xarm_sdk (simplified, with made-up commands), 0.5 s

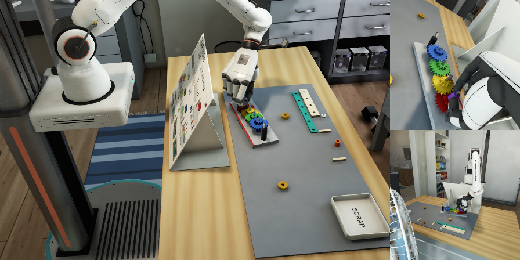R 582 73 49, -4 -7 -100, -51 -85 8, 2, tips 24 49 155, 25 82 157, 9 63 96, -15 59 85, -31 58 77. Base. Camera 427 -1044 842, -2 78 -63, 100 -3 -7
arm.set_servo_cartesian([581.6, 73.3, 48.5, 175.1, 0.1, -31.0])
arm.set_gripper_position(11)
arm.move_thumb(24.4, 49.2, 155.0)
arm.move_index(25.4, 82.1, 157.4)
arm.move_middle(9.3, 62.5, 95.7)
arm.move_ring(-14.5, 59.1, 85.3)
arm.move_little(-30.9, 57.6, 76.9)
base.move(0.0, 0.0, 0.0)

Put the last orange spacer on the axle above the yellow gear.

arm.set_servo_cartesian([581.7, 73.3, 48.5, 175.2, 0.1, -30.9])
arm.set_gripper_position(73)
arm.move_thumb(24.3, 43.8, 155.0)
arm.move_index(24.5, 90.0, 156.9)
arm.move_middle(9.3, 62.0, 100.2)
arm.move_ring(-14.5, 58.6, 88.3)
arm.move_little(-30.4, 56.1, 79.9)
base.move(0.1, -0.1, 0.0)
